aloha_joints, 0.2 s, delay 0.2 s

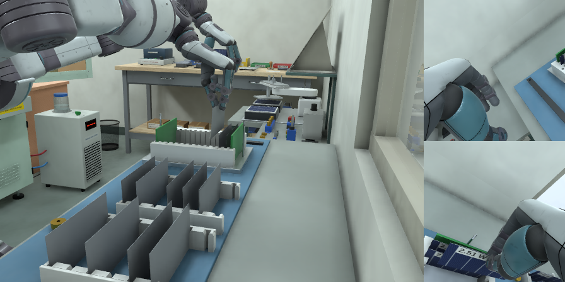R joints 147 17 -97 93 -113 96 -86, 820 54 172, 8 -9 -99, 92 -38 11, 0, tips 22 49 153, 26 65 155, 8 56 79. L joints 151 65 -95 94 92 -71 16, 799 391 225, -1 0 -100, -97 26 1, 41, tips 22 -27 153, 30 -89 155, 6 -88 155. Torso joints 280. Base. Camera 885 -949 351, -8 96 -27, 100 9 2
[2.641, 1.127, -1.661, 1.649, 1.609, -1.245, 0.285, 0.34, 0.022, -0.027, 0.153, 0.030, -0.089, 0.155, 0.006, -0.088, 0.155, 2.569, 0.301, -1.693, 1.629, -1.969, 1.674, -1.493, 0.00, 0.022, 0.049, 0.153, 0.026, 0.065, 0.155, 0.008, 0.056, 0.079, 0.280, 0.000, 0.000, 0.000]

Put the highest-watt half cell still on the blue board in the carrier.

[2.641, 1.128, -1.661, 1.649, 1.610, -1.244, 0.285, 0.35, 0.022, -0.027, 0.153, 0.030, -0.089, 0.155, 0.006, -0.089, 0.155, 2.559, 0.236, -1.703, 1.572, -1.975, 1.679, -1.503, 0.00, 0.024, 0.057, 0.151, 0.027, 0.056, 0.152, 0.008, 0.056, 0.079, 0.280, 0.000, 0.000, 0.000]
